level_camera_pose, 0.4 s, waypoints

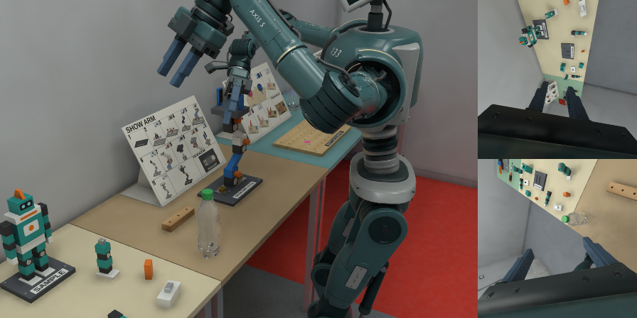R -27 471 1326, -19 74 -65, -18 62 76, 96. L -132 253 940, -55 82 -15, 62 28 -73, 36. Base. Camera 861, 0 42 91, 100 0 0
R493618582481574435482562576096 L467563485445582485562528427036 B500500500

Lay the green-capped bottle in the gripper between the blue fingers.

R493643572455559433452548574096
